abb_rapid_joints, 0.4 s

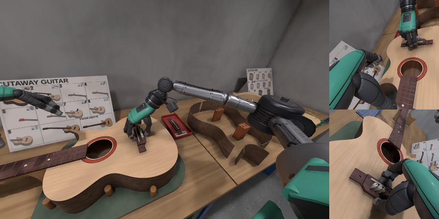R joints 94 57 -81 107 111 -65 -39, 464 -113 980, 1 1 -100, 10 100 1, 34, tips 15 21 125, 24 69 125, 7 70 126, -10 42 56, -22 41 52. L joints 65 51 -28 105 100 -83 -10, 483 154 1102, -6 -27 -96, -53 82 -20, 96, tips 15 12 123, 21 -106 124, 4 -106 125, -13 -107 122, -28 -104 102. Torso joints 234. Base. Camera 144 -42 1307, 74 -41 -53, -45 -89 6
T_ROB_R: MoveAbsJ [93.7,57.0,-81.4,106.9,111.4,-64.6,-38.9], vmax, fine, tool0;
T_ROB_R: g_MoveTo 33.6;
T_ROB_R: Set_thumb [15.1,21.0,124.6];
T_ROB_R: Set_index [23.8,69.3,125.4];
T_ROB_R: Set_middle [6.7,70.0,125.5];
T_ROB_R: Set_ring [-9.8,42.2,56.3];
T_ROB_R: Set_little [-21.6,41.4,51.8];
T_ROB_L: MoveAbsJ [65.3,51.4,-28.2,105.0,100.0,-83.0,-9.5], vmax, fine, tool0;
T_ROB_L: g_MoveTo 96.0;
T_ROB_L: Set_thumb [15.0,12.0,123.1];
T_ROB_L: Set_index [21.1,-105.7,124.2];
T_ROB_L: Set_middle [4.0,-106.2,125.3];
T_ROB_L: Set_ring [-12.5,-106.9,121.5];
T_ROB_L: Set_little [-28.1,-104.4,102.2];
Set_torso [234.0];
Set_base [0.0,0.0,0.0];

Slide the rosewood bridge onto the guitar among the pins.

T_ROB_R: MoveAbsJ [93.3,57.0,-81.5,106.8,111.1,-64.3,-39.2], vmax, fine, tool0;
T_ROB_R: g_MoveTo 26.0;
T_ROB_R: Set_thumb [15.1,24.5,124.1];
T_ROB_R: Set_index [23.7,67.7,124.8];
T_ROB_R: Set_middle [6.7,67.9,125.0];
T_ROB_R: Set_ring [-9.8,42.3,56.2];
T_ROB_R: Set_little [-21.4,41.4,51.9];
Set_base [0.1,0.0,0.0];
